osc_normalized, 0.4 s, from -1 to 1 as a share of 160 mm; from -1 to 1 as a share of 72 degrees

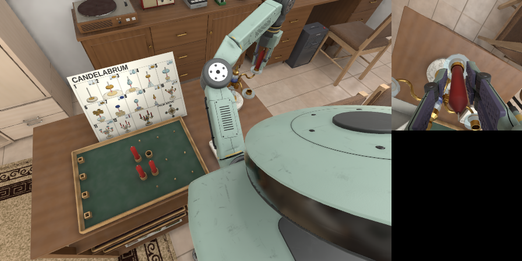R 709 -313 215, 0 3 -100, -84 -54 -1, 31. Base. Camera 112 205 763, 52 -19 -83, -33 -94 2

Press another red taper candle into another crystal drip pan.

[-0.012, 0.008, 0.075, 0.000, 0.000, 0.000, 0.47, 0.000, 0.000, 0.000]
